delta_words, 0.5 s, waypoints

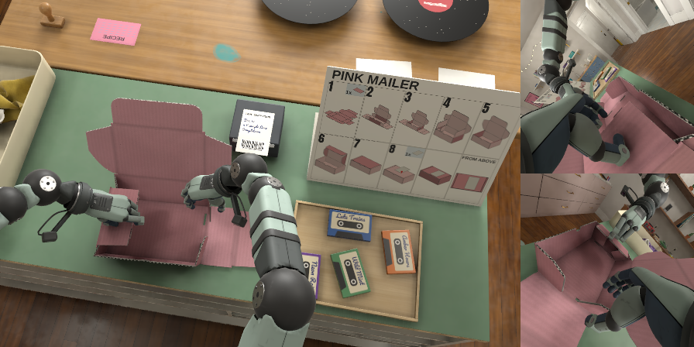R -116 1023 347, -1 100 -10, -98 1 19, 51, tips 12 6 104, 18 69 105, 4 71 105, -10 70 102. L -278 1013 304, 22 97 -2, -97 22 10, 24, tips 17 -12 90, 14 -61 92, 5 -36 62, -8 -34 56. Base. Camera 1100, 1 92 38, 100 -1 0

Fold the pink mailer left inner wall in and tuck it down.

R left 2 down 24 away 2 tipnear 5 ccw 1 tipleft 1 close 7t500505500i500498500m500496500r500498500 L left 1 down 3 tipaway 0 open 3t501504500i500500500m500500500r501500500 B500500500
